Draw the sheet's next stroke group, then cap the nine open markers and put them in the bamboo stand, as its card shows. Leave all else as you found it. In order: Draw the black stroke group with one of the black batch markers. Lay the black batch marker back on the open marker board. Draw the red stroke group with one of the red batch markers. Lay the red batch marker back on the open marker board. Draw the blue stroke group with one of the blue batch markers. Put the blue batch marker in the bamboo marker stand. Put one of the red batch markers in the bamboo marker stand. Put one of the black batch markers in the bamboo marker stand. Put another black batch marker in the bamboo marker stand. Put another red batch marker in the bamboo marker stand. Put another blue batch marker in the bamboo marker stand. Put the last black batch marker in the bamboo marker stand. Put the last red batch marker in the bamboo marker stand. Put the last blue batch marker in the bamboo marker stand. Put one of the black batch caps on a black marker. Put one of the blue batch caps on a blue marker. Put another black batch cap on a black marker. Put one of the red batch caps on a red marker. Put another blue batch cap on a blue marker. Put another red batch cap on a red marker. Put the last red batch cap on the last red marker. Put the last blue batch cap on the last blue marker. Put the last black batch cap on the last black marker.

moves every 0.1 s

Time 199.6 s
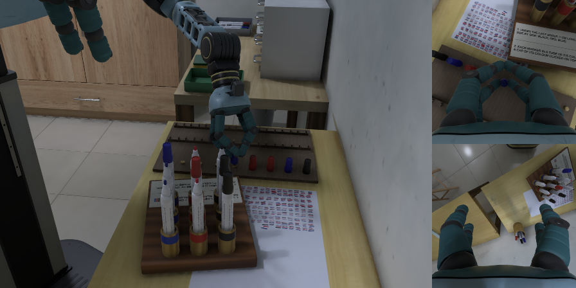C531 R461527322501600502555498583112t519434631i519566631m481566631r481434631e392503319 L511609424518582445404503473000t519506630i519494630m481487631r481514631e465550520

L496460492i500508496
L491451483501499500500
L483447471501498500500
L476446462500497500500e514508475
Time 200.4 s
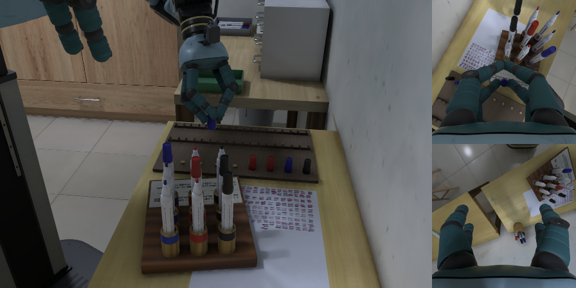C531 R461527322501600502555498583112t519434631i519566631m481566631r481434631e392503319 L498576402521582447405504468000t519506630i519494630m481487631r481514631e472552506

L464468441499496500500
L463478439499496500500
L465488443499496500500
L468496452500496500500
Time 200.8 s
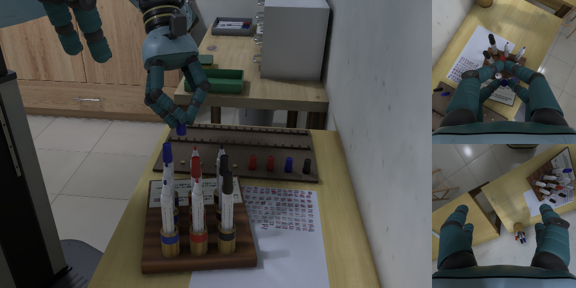C531 R461527322501600502555498583112t519434631i519566631m481566631r481434631e392503319 L487569382524582448407504463000t519506630i519494630m481487631r481514631e475557482

L475505466
L483511478
L491510490
L496506497499500500500e500500498
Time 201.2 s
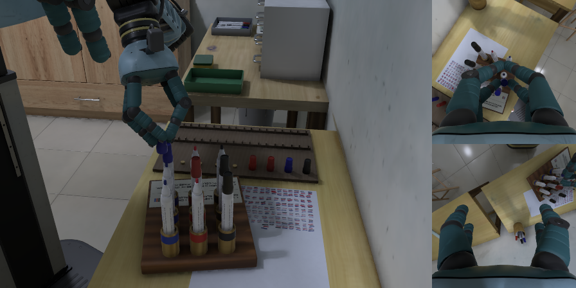C531 R461527322501600502555498583112t519434631i519566631m481566631r481434631e392503319 L481572374525582449408504461000t519506630i519494630m481487631r481514631e472559472

hold
hold
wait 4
L500500502
hold
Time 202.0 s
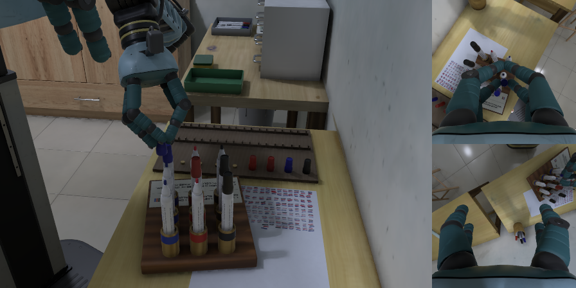C531 R461527322501600502555498583112t519434631i519566631m481566631r481434631e392503319 L481573374525582449408503461000t519506630i519494630m481487631r481514631e473559473

hold
hold
Lt500494497i500510495m500514494r500486494
L501500499t500490495i500515492m500519491r500480491
L502500496i500516491m500520491
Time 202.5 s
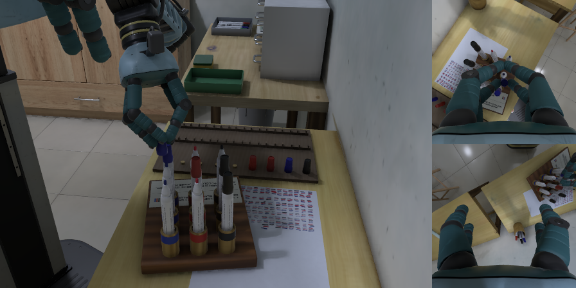C531 R461527322501600502555498583112t519434631i519566631m481566631r481434631e392503319 L481573374525582449408503461000t519505630i519494630m481488631r481513631e473559473

L503501495r500480491
L503501495
L503502495
L503503495
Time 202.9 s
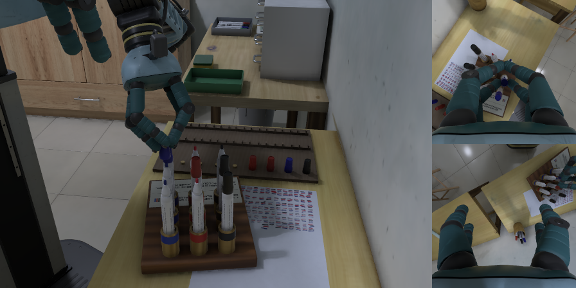C531 R461527322501600502555498583112t519434631i519566631m481566631r481434631e392503319 L483573372525582449408503461000t519505630i519495630m481488631r481513631e473559471

L502504496
L501506498
L500507500
L499507501
